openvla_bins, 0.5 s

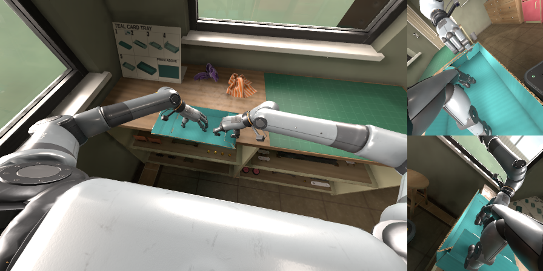R 102 -1 650, -11 48 87, -97 -24 1, 30, tips 17 14 108, 27 77 109, 6 44 75, -13 40 67. L -50 -45 727, 3 51 86, -99 -10 9, 96, tips 17 10 121, 29 -106 123, 6 -107 124, -18 -107 121. Base. Head 10 60. Camera 1422, 0 -50 -86

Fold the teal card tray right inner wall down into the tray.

134 133 133 122 152 114 84 128 128 128 128 128 128 128 128 128 128 128 128 128 128 128 128 128 128 227 128 128 128 128 128 128 128 128 128 128 128 128 128 128 128 128 128
